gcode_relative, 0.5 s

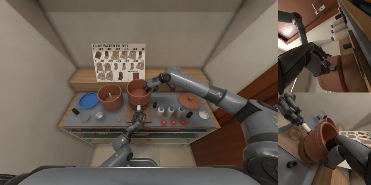R 584 -88 192, 26 0 -97, 0 100 0, 31, tips 17 23 123, 26 71 124, 6 71 124, -15 71 121. L 428 3 127, 100 -4 -2, 2 90 -43, 31, tips 17 -23 124, 26 -71 124, 6 -71 125, -13 -41 66. Base. Head 0 50. Camera 127 0 710, 64 0 -77, 0 -100 0

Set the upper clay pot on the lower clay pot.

T1 G91 G1 X0.3 Y-0.2 Z19.0 A0.0 B0.0 C0.0 S39.4
T1 M100 (thumb) -0.2 -4.2 0.0
T1 M100 (index) -0.3 4.9 0.0
T1 M100 (middle) 0.0 4.1 0.1
T1 M100 (ring) -0.3 4.4 0.1
T2 G91 G1 X-23.2 Y2.1 Z-0.8 A0.1 B0.7 C-0.1 S38.0
T2 M100 (thumb) -0.1 3.0 0.0
T2 M100 (index) 0.5 -3.4 0.1
T2 M100 (middle) 0.0 -2.9 0.1
